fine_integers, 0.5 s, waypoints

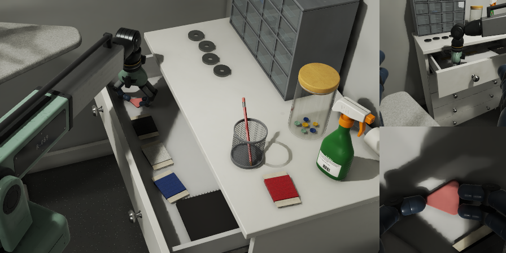R 741 -115 810, 6 -3 -100, 13 -99 4, 33, tips 0 -27 130, 12 23 130, -12 23 129. L 631 289 1109, 40 -91 -7, -92 -39 -9, 126, tips 0 75 145, 12 -74 147, -12 -74 147. Camera -382 -784 2002, 65 28 -70, 42 -90 3
74106,-11520,81034,30961,2024,925,3291,0,-2661,12965,1152,2337,13019,-1152,2342,12919,63137,28855,110933,15355,-11148,15246,12610,0,7516,14543,1151,-7410,14652,-1152,-7410,14652

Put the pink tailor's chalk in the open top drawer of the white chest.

74083,-11557,81020,30985,2018,917,4717,0,-3278,12972,1151,3109,13015,-1152,3112,13008,63132,28845,110960,15356,-11155,15247,12610,0,7516,14543,1152,-7410,14652,-1152,-7410,14652
